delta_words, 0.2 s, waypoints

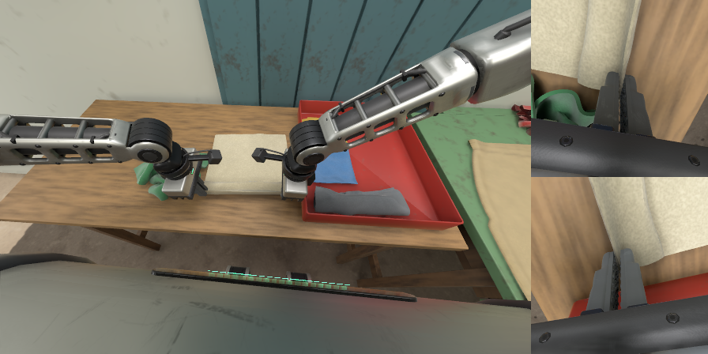R 54 433 226, -10 99 8, 6 -7 100, 5. L -175 433 228, 11 99 6, -5 7 -100, 4. Base. Head 5 58. Camera 1269, 0 85 53, 100 0 0

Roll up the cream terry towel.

R up 9 away 6 tipnear 7 open 1 L up 9 away 6 tipnear 7 close 2 B500500500
